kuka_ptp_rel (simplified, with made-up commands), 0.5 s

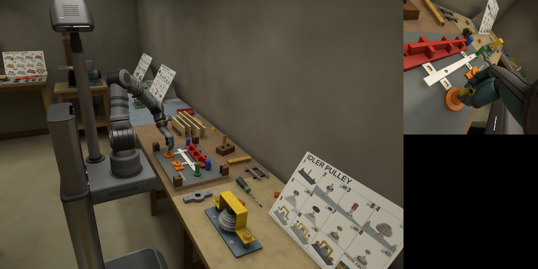R joints -88 23 -44 122 -15 63 134, 317 151 80, 0 0 -100, 17 -99 0, 17, tips 13 23 104, 18 52 106, 3 54 105. Torso joints 583. Base. Camera -80 -1103 765, 39 82 -42, 91 -42 2

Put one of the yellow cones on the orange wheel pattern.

PTP_REL {A1 -1.12, A2 -0.09, A3 -0.30, A4 0.82, A5 -0.83, A6 -0.73, A7 1.95}
GRIP(2.3)
